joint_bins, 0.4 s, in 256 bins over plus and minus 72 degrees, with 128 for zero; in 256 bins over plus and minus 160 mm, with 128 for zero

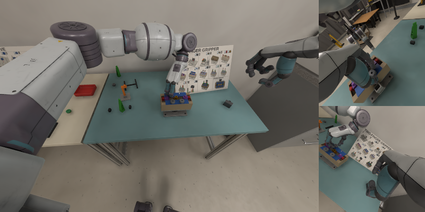R joints 124 77 -84 125 84 -67 25, 614 -298 300, 0 0 -100, 90 43 0, 13, tips 24 34 133, 26 82 135, 9 54 93. L joints 117 20 -100 78 122 -106 -128, 674 32 128, -2 1 -100, 99 -15 -2, 25, tips 26 -36 153, 33 -81 154, 8 -82 154. Torso joints 457. Base. Head 11 51. Camera 203 14 560, 62 12 -77, 18 -98 0

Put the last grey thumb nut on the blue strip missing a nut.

128 128 128 128 128 128 128 30 128 128 128 128 128 128 128 128 128 130 135 131 129 132 127 135 81 126 133 128 128 123 128 129 124 129 128 128 128 128 128 128
